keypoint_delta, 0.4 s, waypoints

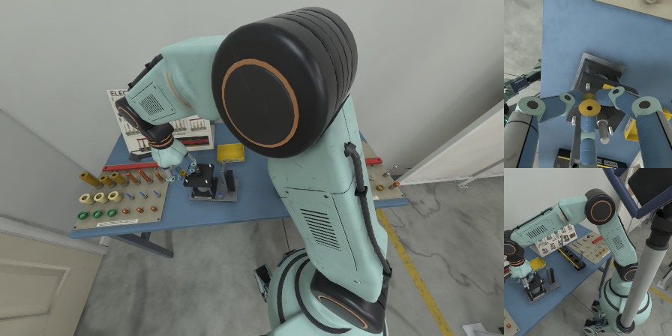R -239 475 320, 0 100 0, 21 0 98, 19, tips 0 -15 146, 15 9 146, -17 10 147. Base. Head -24 54. Camera 1520, 0 81 58, 100 0 0

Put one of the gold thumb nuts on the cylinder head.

R499506499503501515497501485t499509496i485495493m518491490
